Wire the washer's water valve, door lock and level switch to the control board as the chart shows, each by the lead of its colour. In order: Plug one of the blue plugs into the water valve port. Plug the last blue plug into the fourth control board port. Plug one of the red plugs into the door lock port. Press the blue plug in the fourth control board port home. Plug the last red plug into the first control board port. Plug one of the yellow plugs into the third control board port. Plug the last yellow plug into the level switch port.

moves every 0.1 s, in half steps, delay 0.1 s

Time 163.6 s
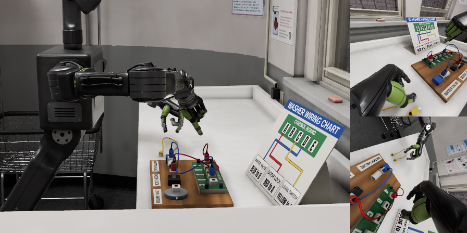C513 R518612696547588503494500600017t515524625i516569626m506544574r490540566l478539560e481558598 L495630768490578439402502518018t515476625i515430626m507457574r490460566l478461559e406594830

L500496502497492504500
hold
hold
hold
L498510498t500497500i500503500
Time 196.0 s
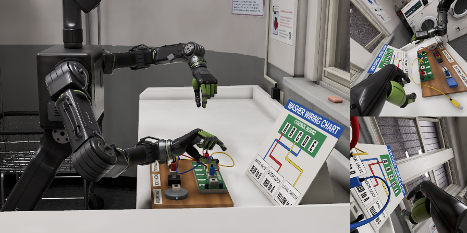C513 R531618645586536463549421537017t515524625i516569626m506544574r490540566l478539560e447604584 L522601749501599486461513591018t515476624i515430625m506457574r490460566l479461560e459568826

L494504540505464505500
L494508544506464503500
L493510546506464503500
L495508546506464503500
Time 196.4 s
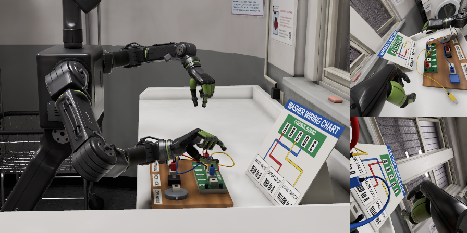C513 R531618645586536463549421537017t515524625i516569626m506544574r490540566l478539560e447604584 L521602758501599490437508577018t515476624i515430625m506457574r490460566l479461560e450567831

L495510548506464503500
L495512548506464503500
L495516550506464503500
L494518552508464503500
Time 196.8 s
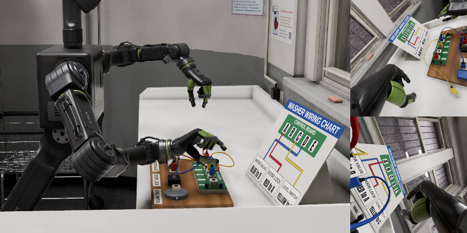C513 R531618645586536463549421537017t515524625i516569626m506544574r490540566l478539560e448604584 L521605769501600494418504558018t515476624i515430625m506457574r490460566l479461560e442566833

L494520554508464503500
L492522555506466501500
L491528559504470501500
L491532559504478501500
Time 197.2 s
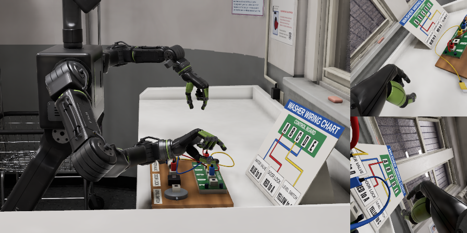C513 R531618645586536463549421537017t515524625i516569626m506544574r490540566l478539560e448604584 L520610781500600498406500534018t515476624i515430625m506457574r490460566l479461560e435566835

L493526547504488501500
L495516532
L498506516500500498500
hold
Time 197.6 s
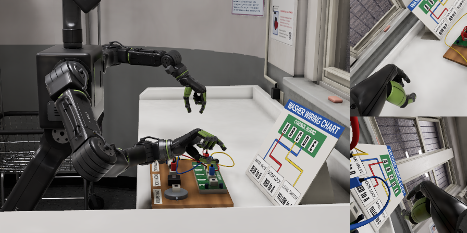C513 R531618645586536463549421537017t515524625i516569626m506544574r490540566l478539560e448604584 L518616791499600500403499524018t515476624i515430625m506457574r490460566l479461560e430566836

hold
hold
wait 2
L499496496
L499496494
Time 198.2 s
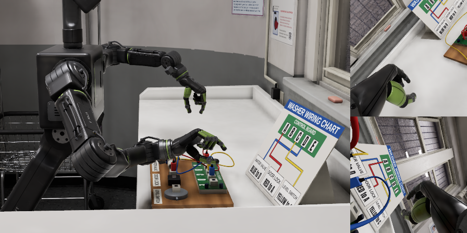C513 R531618645586536463549421537017t515524625i516569626m506544574r490540566l478539560e448604584 L518616792500600500403500524018t515476624i515430625m506457574r490460566l479461560e429566836

hold
hold
hold
B496500500
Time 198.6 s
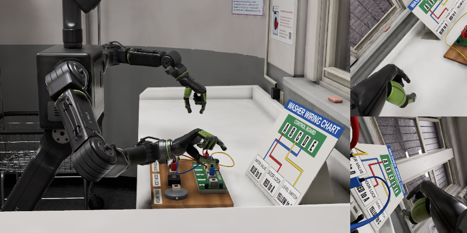C513 R531618645586536463549421537017t515524625i516569626m506544574r490540566l478539560e448604584 L518616791500600500403500524018t515476624i515430625m506457574r490460566l479461560e429566836

B484500500
B469500499
B456500499
B450500499
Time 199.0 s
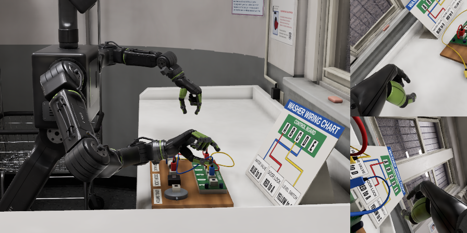C513 R524618645585536463549421537017t515524625i516569626m506544574r490540566l478539560e441604584 L511616791499600500403499525018t515476624i515430625m506457574r490460566l479461560e422566836

B452500500
B462500500
B478500500
hold
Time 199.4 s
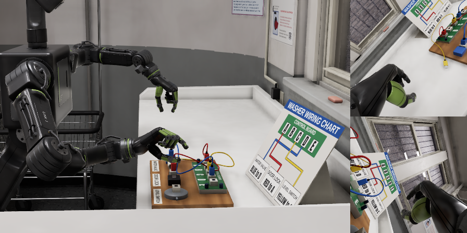C513 R501617645586535463549421537017t515524625i516569626m506544574r490540566l478539560e419604585 L488615791501600500403501524018t515476624i515430625m506457574r490460566l479461560e402566836

hold
hold
hold
R488494498500500500500
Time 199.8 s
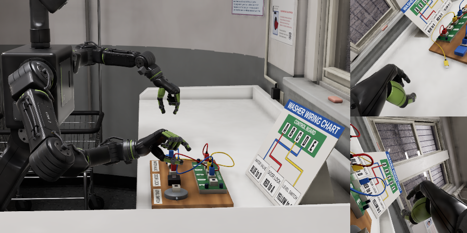C513 R505618645585536463549421537017t515524625i516569626m506544574r490540566l478539560e420604585 L492616791499600500403499525018t515476624i515430625m506457574r490460566l479461560e402566836

hold
hold
hold
hold
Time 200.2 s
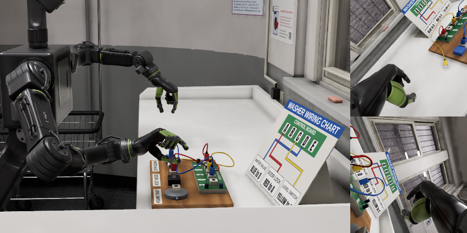C513 R503618645585536463550421537017t515524625i516569626m506544574r490540566l478539560e420604584 L491616791500600500403500524018t515476624i515430625m506457574r490460566l479461560e402566836

hold
R499482504
R503462510
R505448523
